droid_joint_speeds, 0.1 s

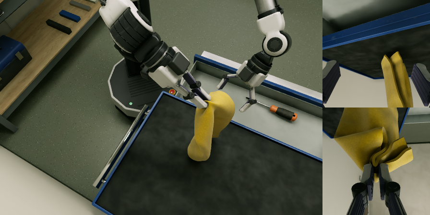R joints 123 -14 34 41 -48 -46, 824 31 1262, 55 53 -64, -69 72 0, 7. L joints 119 6 62 43 -55 -102, 740 183 1046, 20 -59 -79, 95 32 1, 96. Torso joints 700. Camera 1087 -117 1766, -47 9 -88, 28 96 -5

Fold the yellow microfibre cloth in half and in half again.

[0.00, 0.00, 0.00, 0.00, 0.00, 0.00, 0.93, 0.00, 0.00, 0.00, 0.00, 0.00, 0.00, 0.00, 0.000]
